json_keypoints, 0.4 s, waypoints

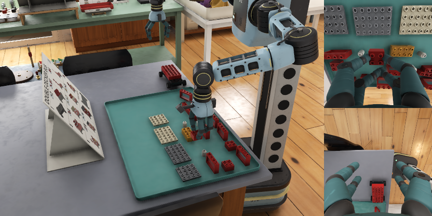R 459 -281 921, 0 0 -100, -98 -21 0, 80, tips 19 -48 131, 19 48 131, -19 48 131, -19 -48 131. L 374 489 831, 0 0 -100, 23 -97 0, 19, tips 19 14 131, 19 -21 131, -19 2 128, -19 7 133. Base. Camera 574 1417 1510, -6 -85 -52, -100 9 -3
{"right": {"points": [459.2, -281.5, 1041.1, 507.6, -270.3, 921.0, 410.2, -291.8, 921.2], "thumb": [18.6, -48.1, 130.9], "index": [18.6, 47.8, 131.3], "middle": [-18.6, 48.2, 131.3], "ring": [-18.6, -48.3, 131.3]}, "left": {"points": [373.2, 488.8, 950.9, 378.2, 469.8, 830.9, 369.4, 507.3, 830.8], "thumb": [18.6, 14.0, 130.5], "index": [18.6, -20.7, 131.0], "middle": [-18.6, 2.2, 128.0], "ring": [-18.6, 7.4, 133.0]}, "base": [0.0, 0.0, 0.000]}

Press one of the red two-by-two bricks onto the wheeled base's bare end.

{"right": {"points": [459.3, -281.6, 1040.9, 507.8, -270.5, 920.8, 410.1, -292.0, 921.0], "index": [18.6, 48.6, 131.2], "middle": [-18.6, 48.7, 131.2], "ring": [-18.6, -49.2, 131.2]}, "left": {"points": [378.5, 425.4, 989.4, 378.3, 413.1, 869.4, 377.6, 436.6, 869.3], "thumb": [18.6, -3.9, 122.4], "index": [18.6, 7.5, 118.3], "middle": [-18.6, 20.3, 116.0], "ring": [-18.6, -22.2, 114.2]}, "base": [-0.1, 0.1, 0.000]}
